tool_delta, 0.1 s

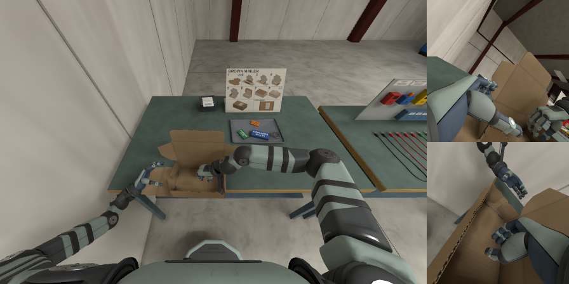R -36 632 296, 2 100 4, -94 0 33, 19, tips 13 23 105, 18 55 105, 3 55 106, -11 56 102. L -236 584 301, 99 -5 13, 14 25 -96, 81, tips 12 10 103, 18 -88 105, 3 -89 105, -11 -90 102. Base. Head 0 50. Camera 1558, 0 77 64, 100 0 0

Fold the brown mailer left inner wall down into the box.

R500499501500500500501t500500500i500500500m500500500r500500500 L500501501500500500500t500500500i500498500m500500500r500500500 B500500500 E499500
